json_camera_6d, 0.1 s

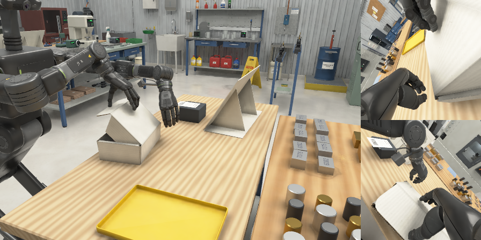R -231 -60 1129, -8 93 36, 100 8 1, 83, tips 15 -3 124, 21 93 128, 4 97 125, -12 98 122, -27 98 106. L -57 14 1218, 13 92 37, -9 -36 93, 6, tips 15 -36 124, 21 -57 126, 4 -57 126, -12 -58 122, -28 -60 110. Base. Camera 538, 1 -93 -36
{"right": {"position": [-0.231, -0.060, 1.129], "rotation": [0.019, -0.358, 0.933, 0.997, 0.081, 0.011], "gripper": 0.083, "thumb": [0.015, -0.003, 0.124], "index": [0.021, 0.093, 0.128], "middle": [0.004, 0.097, 0.125], "ring": [-0.012, 0.098, 0.122], "little": [-0.027, 0.098, 0.106]}, "left": {"position": [-0.057, 0.014, 1.218], "rotation": [-0.988, 0.152, -0.038, -0.091, -0.357, 0.930], "gripper": 0.006, "thumb": [0.015, -0.036, 0.124], "index": [0.021, -0.057, 0.126], "middle": [0.004, -0.057, 0.126], "ring": [-0.012, -0.058, 0.122], "little": [-0.028, -0.060, 0.110]}, "base": [0.000, 0.000, 0.000]}

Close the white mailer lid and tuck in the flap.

{"right": {"position": [-0.239, -0.047, 1.136], "rotation": [0.020, -0.361, 0.932, 0.999, 0.054, 0.000], "gripper": 0.083, "thumb": [0.015, -0.003, 0.124], "index": [0.021, 0.098, 0.125], "middle": [0.004, 0.097, 0.125], "ring": [-0.012, 0.098, 0.122], "little": [-0.027, 0.098, 0.106]}, "left": {"position": [-0.073, 0.033, 1.189], "rotation": [-0.988, 0.151, -0.037, -0.089, -0.357, 0.930], "gripper": 0.006, "thumb": [0.015, -0.037, 0.125], "index": [0.021, -0.057, 0.126], "middle": [0.004, -0.057, 0.126], "ring": [-0.012, -0.058, 0.122], "little": [-0.028, -0.060, 0.110]}, "base": [0.000, 0.000, 0.000]}
